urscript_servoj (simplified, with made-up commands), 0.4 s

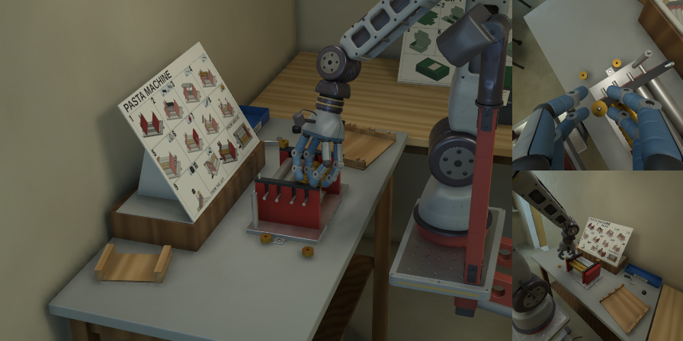R joints -9 -11 145 34 40 16, 601 135 144, 12 38 -92, 85 -51 -10, 26, tips 18 -21 147, 18 21 147, -18 21 147, -18 -21 147. Torso joints 302. Base. Camera 143 1614 976, 33 -82 -46, -94 -35 -5
servoj([-0.1519, -0.1849, 2.5239, 0.5905, 0.6974, 0.2725])
rq_move(202)
set_thumb([0.018, -0.021, 0.147])
set_index([0.018, 0.021, 0.147])
set_middle([-0.018, 0.021, 0.147])
set_ring([-0.018, -0.021, 0.147])
set_torso([0.302])
set_base([0.000, 0.000, 0.0000])

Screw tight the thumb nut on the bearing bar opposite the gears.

servoj([-0.1090, -0.1492, 2.5043, 0.6611, 0.7735, -0.1359])
set_ring([-0.018, -0.022, 0.146])
set_base([0.000, 0.000, 0.0001])
